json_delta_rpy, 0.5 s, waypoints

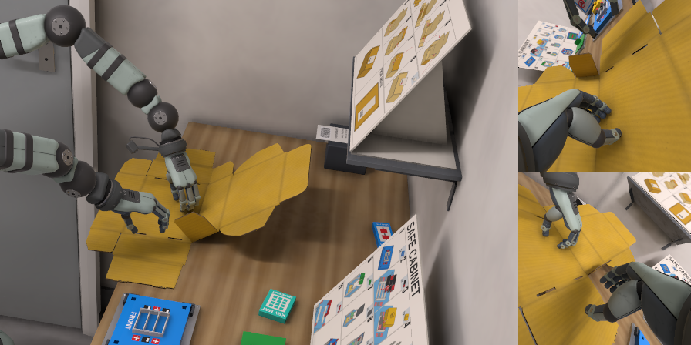R 605 3 852, 21 17 -96, 91 33 25, 43, tips 13 12 104, 17 68 105, 3 68 105, -10 68 102. L 639 180 797, 6 10 -99, -63 78 4, 29, tips 13 -18 104, 18 -60 105, 4 -61 105, -10 -61 102. Base. Camera 898 -1206 1812, -5 84 -54, 99 13 10

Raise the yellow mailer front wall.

{"right": {"position": {"x": 1.5, "y": -0.2, "z": -1.7}, "rotation": {"roll": 0.0, "pitch": 0.3, "yaw": 0.0}, "grip": 0.38, "thumb": {"thumb_x": 0.0, "thumb_y": 0.5, "thumb_z": -0.1}, "index": {"index_x": 0.0, "index_y": -1.4, "index_z": -0.1}, "middle": {"middle_x": 0.1, "middle_y": -2.9, "middle_z": -0.1}, "ring": {"ring_x": 0.0, "ring_y": -1.0, "ring_z": 0.0}}, "left": {"position": {"x": -0.8, "y": -0.7, "z": -11.9}, "rotation": {"roll": 0.7, "pitch": 0.9, "yaw": 0.2}, "grip": 0.50, "thumb": {"thumb_x": 0.1, "thumb_y": 0.1, "thumb_z": 0.0}, "index": {"index_x": 0.0, "index_y": -20.9, "index_z": 0.0}, "middle": {"middle_x": 0.0, "middle_y": -0.1, "middle_z": 0.1}, "ring": {"ring_x": 0.0, "ring_y": 0.1, "ring_z": 0.0}}, "base": {"forward": 0.0, "left": -0.2, "turn_left": 0.0}}
